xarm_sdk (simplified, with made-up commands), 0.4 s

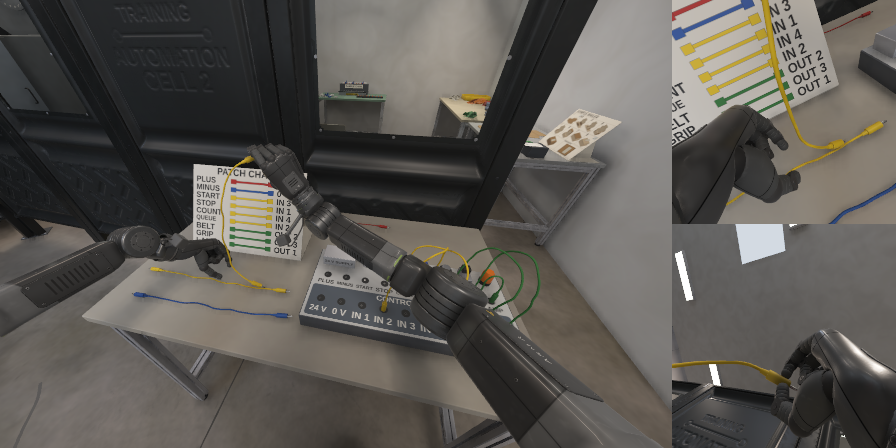R 606 189 1202, 65 70 29, -50 10 86, 1, tips 18 34 106, 19 55 108, 7 45 63, -10 43 56, -22 42 51. L 543 328 884, -9 -34 -94, -97 25 0, 17, tips 15 -24 124, 15 -69 125, 7 -43 74, -10 -40 66, -21 -39 59. Base. Head 0 34. Camera 107 3 1384, 79 0 -61, 0 -100 0
right.set_servo_cartesian([606.1, 188.8, 1201.7, 71.2, 24.7, 129.0])
right.set_gripper_position(9)
right.move_thumb(17.5, 34.3, 106.4)
right.move_index(18.6, 55.3, 108.4)
right.move_middle(6.7, 45.3, 62.7)
right.move_ring(-9.8, 42.7, 56.3)
right.move_little(-22.1, 42.2, 51.2)
left.set_servo_cartesian([543.4, 327.6, 883.7, 180.0, -20.2, -104.5])
left.set_gripper_position(150)
left.move_thumb(14.8, -24.2, 124.0)
left.move_index(15.0, -69.1, 124.9)
left.move_middle(6.6, -43.2, 74.1)
left.move_ring(-9.8, -39.9, 65.9)
left.move_little(-21.5, -38.8, 59.2)
base.move(0.0, 0.0, 0.0)
head.move(-0.1, 34.5)

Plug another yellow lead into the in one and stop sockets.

right.set_servo_cartesian([614.7, 165.6, 1229.1, 71.2, 24.7, 129.1])
right.set_gripper_position(0)
right.move_thumb(20.3, 49.4, 98.3)
right.move_index(21.9, 40.4, 98.0)
right.move_middle(6.7, 44.9, 63.6)
right.move_ring(-9.8, 42.8, 56.1)
right.move_little(-21.6, 41.8, 51.5)
left.set_servo_cartesian([543.5, 327.3, 883.9, 180.0, -20.2, -104.5])
left.set_gripper_position(146)
left.move_thumb(14.9, -24.1, 124.0)
left.move_index(14.9, -69.2, 124.9)
left.move_middle(6.6, -43.2, 74.2)
left.move_ring(-9.8, -39.9, 65.6)
left.move_little(-21.4, -38.8, 59.4)
base.move(0.0, 0.1, 0.0)
head.move(-0.2, 34.5)
